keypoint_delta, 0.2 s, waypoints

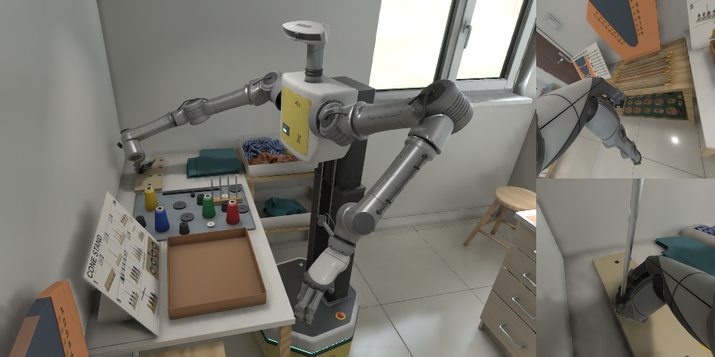R -625 908 1700, -39 88 25, 55 0 84, 22, tips 15 31 134, 26 70 136, 7 68 135, -11 46 60. L 133 734 687, 0 100 0, 67 0 74, 104, tips 9 10 133, 25 -112 135, 6 -113 135, -11 -113 131. Base. Camera 948, 1 49 87, 100 -2 0

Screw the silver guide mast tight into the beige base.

R500500501497500493500500502t500498500i499501499m501502500r500500500 L500500500
